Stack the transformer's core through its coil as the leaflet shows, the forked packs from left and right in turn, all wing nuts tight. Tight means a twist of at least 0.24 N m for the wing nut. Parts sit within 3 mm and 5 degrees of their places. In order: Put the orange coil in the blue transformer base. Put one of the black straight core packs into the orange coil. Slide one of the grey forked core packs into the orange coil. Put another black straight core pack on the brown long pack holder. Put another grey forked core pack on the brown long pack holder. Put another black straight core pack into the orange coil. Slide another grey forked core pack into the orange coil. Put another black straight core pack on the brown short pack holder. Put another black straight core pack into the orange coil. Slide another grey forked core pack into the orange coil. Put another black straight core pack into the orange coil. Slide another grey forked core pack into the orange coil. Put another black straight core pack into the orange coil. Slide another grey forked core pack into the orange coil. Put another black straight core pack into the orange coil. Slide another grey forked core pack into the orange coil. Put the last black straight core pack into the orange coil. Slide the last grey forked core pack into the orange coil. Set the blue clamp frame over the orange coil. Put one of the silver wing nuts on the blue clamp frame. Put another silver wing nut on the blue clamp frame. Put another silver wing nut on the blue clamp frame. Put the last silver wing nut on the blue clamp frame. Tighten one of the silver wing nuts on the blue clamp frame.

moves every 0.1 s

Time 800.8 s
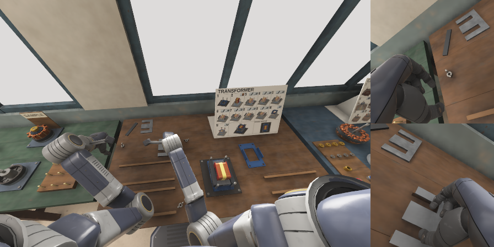C550 R472657345481598500493499600024t515519624i515574625m506543574r490541566l479539559e516628250 L410632326500600499526500403017t515476624i515431625m507457574r490460566l479461559e458631264

R500504499
R500504499
R501504499
R501504499
R501503499
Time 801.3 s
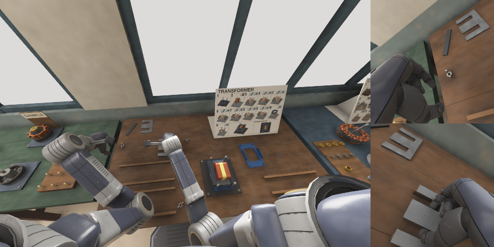C550 R472659345481598501493498600024t515519624i515574625m506543574r490541566l479539559e517628250 L410632326500600499526500403017t515476624i515431625m507457574r490460566l479461559e458631264

hold
hold
R501502499
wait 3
Rt500504500i500495500
hold
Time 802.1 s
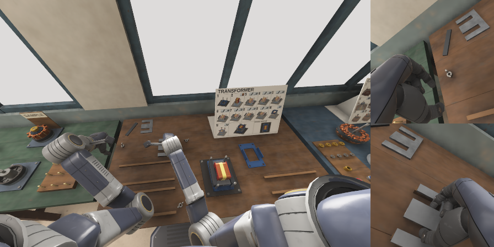C550 R472659345481598501493498600023t515521624i515573626m506543574r490541566l479539559e518628250 L410632326500600499526500403017t515476624i515431625m507457574r490460566l479461559e458631264

Rt500504500i500495500
Ri500496499
Rt500509498i501490497m500500498r500500498l500500498
R501501500t501515497i502484496m500500497r500500497
Rt501516496i502483496m500500497l501500497
Rt501516496m500500497r500500497
Rm500500497r500500497l501501498
Rm500500497l500500498
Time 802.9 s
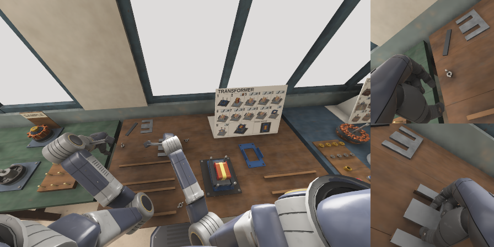C550 R472660345481598501493498600019t515523624i515570625m506543569r490540561l479540556e518628250 L410632326500600499526500403017t515476624i515431625m507457574r490460566l479461559e458631265

Rm500500497r500500497l500500498
R501500499
R501498499m500500497r500501497l500501498
R501496499
R500494499
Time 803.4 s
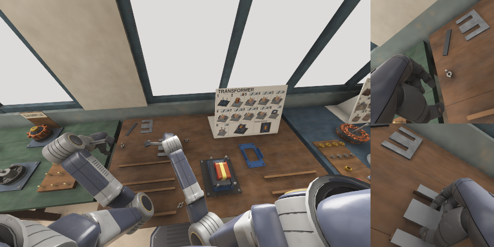C550 R472659345481598501493498600019t515523624i515570625m506543565r490541558l479540553e517628250 L410632326500600499526499403017t515476624i515431625m507457574r490460566l479461559e458631264

R500494499m500501498r500501498l500501498
hold
R501498499
Rm500501499r499501499
hold
